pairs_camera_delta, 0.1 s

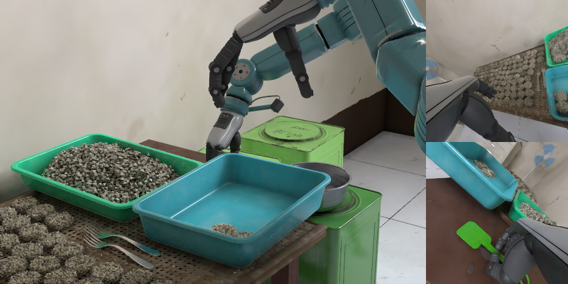R 24 73 1548, 3 94 34, -62 29 -73, 1, tips 18 34 106, 19 57 107, 6 44 72. L 66 -66 936, 3 94 35, 99 -7 11, 96, tips 15 12 123, 21 -106 124, 4 -106 125. Camera 1055, -2 -94 -35

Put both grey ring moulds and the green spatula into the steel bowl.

R: position x=+1 y=-18 z=-6 rotation rx=+0.1 ry=+0.0 rz=+0.0 grip=-1 thumb thumb_x=+0 thumb_y=+4 thumb_z=-1 index index_x=+0 index_y=-4 index_z=-1 middle middle_x=+0 middle_y=+0 middle_z=-3 | L: position x=+0 y=+0 z=+0
